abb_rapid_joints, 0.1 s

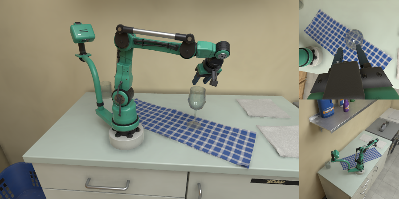R joints 53 7 97 37 105 -109, 249 -160 241, 31 56 -77, 87 -49 0, 34. Camera -315 -536 484, 57 69 -44, 77 -64 -2
MoveAbsJ [53.5,7.5,96.8,37.4,105.3,-109.1], vmax, fine, tool0;
g_MoveTo 33.8;

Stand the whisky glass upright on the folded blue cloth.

MoveAbsJ [42.5,3.1,93.6,35.3,101.2,-106.0], vmax, fine, tool0;
